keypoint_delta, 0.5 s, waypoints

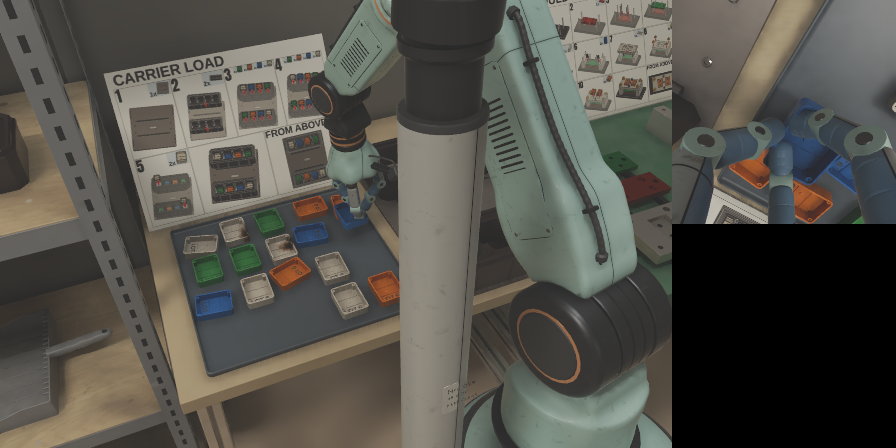R 29 682 811, 14 99 5, -91 15 -38, 8, tips 0 -8 145, 12 5 147, -14 5 146. Base. Camera 744, -2 67 75, 100 2 0

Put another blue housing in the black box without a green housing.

R610458546464506485478498492t500507496i485493492m515494492
